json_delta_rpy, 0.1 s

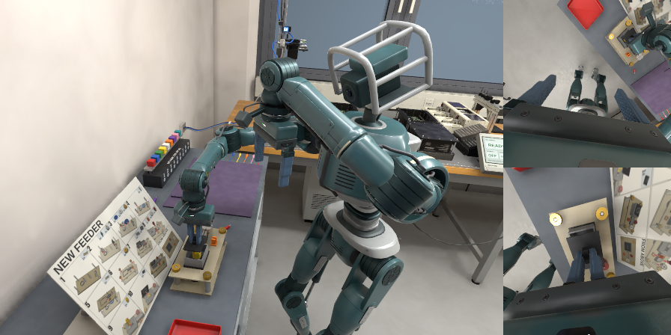R 535 -87 151, 1 0 -100, 84 -54 0, 11. L 403 105 476, 0 0 -100, 0 -100 0, 110. Base. Camera 721 656 824, -39 -79 -48, -91 41 5

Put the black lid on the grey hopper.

{"right": {"position": {"x": 0.1, "y": 1.1, "z": -4.8}, "grip": 0.00}}
